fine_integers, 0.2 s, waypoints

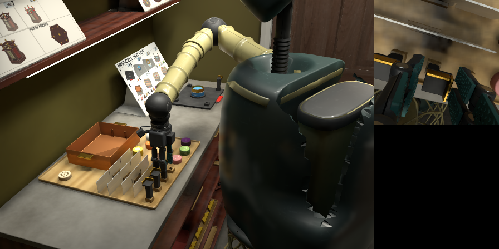R 414 141 82, 0 0 -100, 44 -90 0, 43. Base. Camera -477 794 828, 66 -58 -47, -67 -74 -3
41383,14055,8184,30582,7109,-34,4330,0,0,0

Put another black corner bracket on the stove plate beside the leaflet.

41435,14132,7871,30576,7108,-11,4329,-4,0,1
